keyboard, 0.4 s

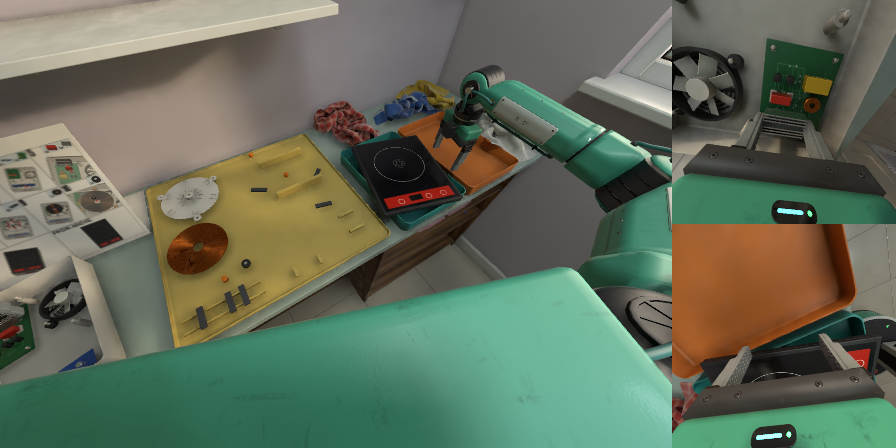R 349 473 576, 0 100 0, 26 0 -96, 100. L -737 522 90, 0 100 1, -73 0 -68, 57. Base. Camera 1358, 0 83 55, 100 0 0

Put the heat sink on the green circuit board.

L> w1 z14
